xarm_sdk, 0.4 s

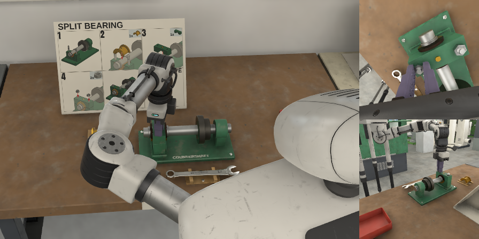R 794 12 997, 0 0 -100, 85 -53 0, 16. Camera -80 343 1908, 67 -30 -68, -39 -92 3
arm.set_servo_cartesian([793.6, 11.5, 996.7, -180.0, -0.1, 58.2])
arm.set_gripper_position(124)

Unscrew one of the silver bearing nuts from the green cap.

arm.set_servo_cartesian([793.7, 12.5, 997.8, -180.0, 0.0, 110.7])
arm.set_gripper_position(0)
